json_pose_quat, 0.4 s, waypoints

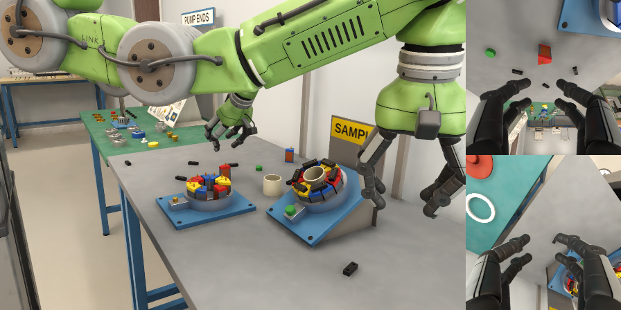R 392 -462 1080, 10 9 -99, -64 77 1, 40, tips 18 -28 146, 18 28 147, -18 28 146, -18 -28 147. L 449 137 998, -4 57 -82, -100 -7 0, 40, tips 19 28 147, 18 -28 146, -18 -28 146, -18 28 146. Base. Camera 12 -709 1263, 46 83 -31, 87 -49 -1
{"right": {"position": [0.392, -0.462, 1.080], "rotation": [0.063, -0.340, 0.938, 0.027], "gripper": 0.040, "thumb": [0.018, -0.028, 0.146], "index": [0.018, 0.028, 0.147], "middle": [-0.018, 0.028, 0.146], "ring": [-0.018, -0.028, 0.147]}, "left": {"position": [0.449, 0.137, 0.998], "rotation": [0.203, -0.697, 0.651, 0.221], "gripper": 0.040, "thumb": [0.019, 0.028, 0.147], "index": [0.018, -0.028, 0.146], "middle": [-0.018, -0.028, 0.146], "ring": [-0.018, 0.028, 0.146]}, "base": [0.000, 0.000, 0.000]}

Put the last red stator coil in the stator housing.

{"right": {"position": [0.387, -0.459, 1.083], "rotation": [0.064, -0.340, 0.938, 0.025], "middle": [-0.018, 0.027, 0.147]}, "left": {"position": [0.444, 0.140, 1.000], "rotation": [0.204, -0.698, 0.651, 0.218], "gripper": 0.039, "thumb": [0.018, 0.028, 0.147], "middle": [-0.018, -0.027, 0.146], "ring": [-0.018, 0.027, 0.146]}, "base": [-0.001, 0.001, 0.000]}
